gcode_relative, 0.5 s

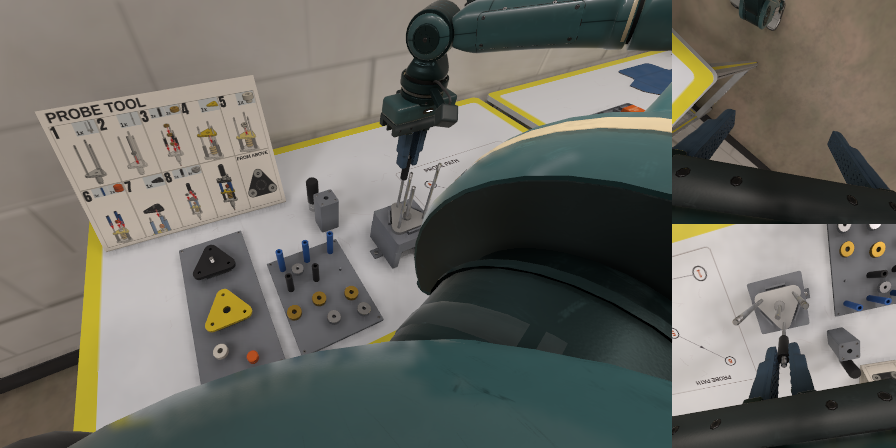R 325 -478 1018, 0 0 -100, 34 94 0, 13. L 278 361 982, 0 -1 -100, -29 96 -1, 110. Base. Head -45 49. Camera 85 -55 1369, 47 -47 -75, -70 -71 0

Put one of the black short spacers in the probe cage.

T1 G91 G1 X0.1 Y0.1 Z-13.1 A0.0 B0.0 C0.0 S0.0
